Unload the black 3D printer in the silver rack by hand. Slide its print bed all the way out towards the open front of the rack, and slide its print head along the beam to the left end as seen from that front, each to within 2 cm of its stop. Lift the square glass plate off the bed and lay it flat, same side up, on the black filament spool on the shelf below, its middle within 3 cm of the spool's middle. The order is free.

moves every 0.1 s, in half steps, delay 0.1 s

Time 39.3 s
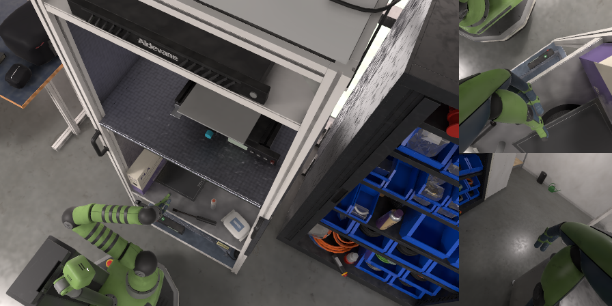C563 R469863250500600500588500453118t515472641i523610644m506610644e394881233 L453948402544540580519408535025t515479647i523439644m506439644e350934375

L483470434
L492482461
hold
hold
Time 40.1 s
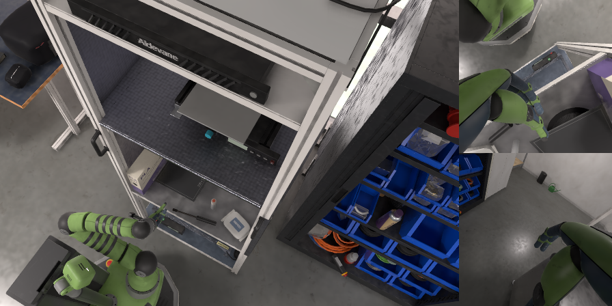C563 R469863250500600500588500453118t515472641i523610644m506610644e394881233 L451944394544538581518408533025t515479647i523439644m506439644e349932371

hold
hold
hold
hold
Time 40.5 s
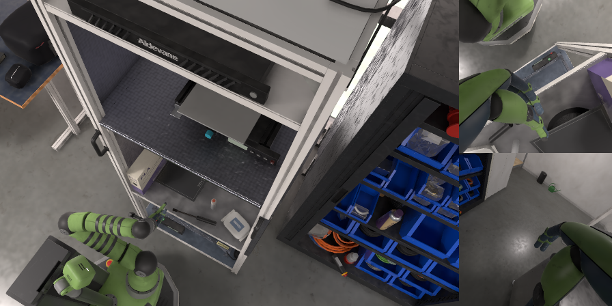C563 R469863250500600500588500453118t515472641i523610644m506610644e394881233 L451944394544538581518408533025t515479647i523439644m506439644e349932371

done
